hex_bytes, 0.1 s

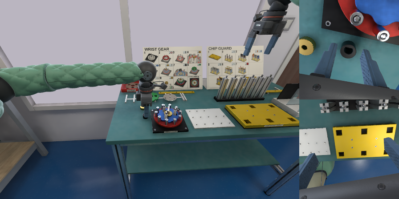R 494 126 595, 0 100 0, 97 0 23, 110. L -17 388 486, 0 100 0, 6 0 -100, 40. Base. Camera 425, 0 54 84, 100 0 0

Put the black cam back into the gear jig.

8008008008008008000007FF7FD817800800800A3B800800800
